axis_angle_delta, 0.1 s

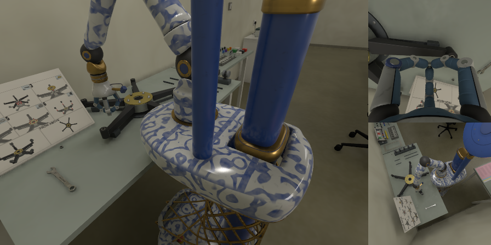R 435 93 894, 0 0 -100, 9 100 0, 8, tips 0 -12 132, 10 6 132, -11 6 132. Base. Camera -230 452 1296, 49 -66 -56, -82 -58 -3

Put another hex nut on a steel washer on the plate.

position: 1.8 -5.3 0.3; rotation: -0.03 0.00 1.00 16.0; gripper: 0.0; thumb: 0.0 0.2 -0.2; index: -0.4 -0.3 -0.3; middle: 0.4 -0.2 -0.3
base: 0.0 0.0 0.0
